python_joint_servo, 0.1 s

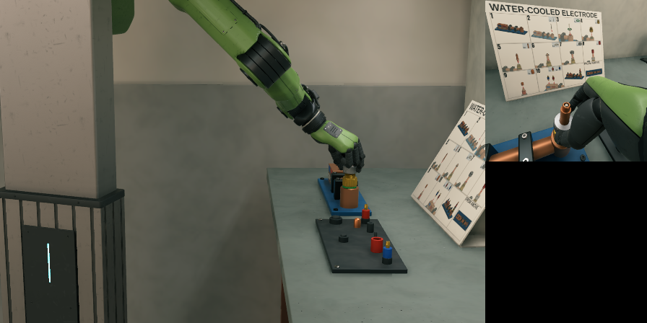R joints -26 51 97 -70 140, 330 -558 116, 44 -14 -89, -30 -96 1, 17, tips 15 24 124, 15 69 126, 7 44 69, -10 41 61. Torso joints 914. Base. Camera -1621 -939 560, 92 31 -22, 32 -95 1
arm.servo_j([-0.446, 0.884, 1.699, -1.222, 2.448])
arm.gripper.move(0.017)
arm.move_thumb(0.015, 0.024, 0.124)
arm.move_index(0.015, 0.069, 0.126)
arm.move_middle(0.007, 0.044, 0.069)
arm.move_ring(-0.010, 0.041, 0.061)
torso.move(0.914)
base.move(0.000, 0.000, 0.000)

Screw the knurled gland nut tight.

arm.servo_j([-0.170, 0.735, 1.577, -1.625, 2.540])
arm.gripper.move(0.003)
arm.move_thumb(0.017, 0.037, 0.121)
arm.move_index(0.016, 0.058, 0.123)
arm.move_middle(0.007, 0.044, 0.066)
arm.move_ring(-0.010, 0.041, 0.058)
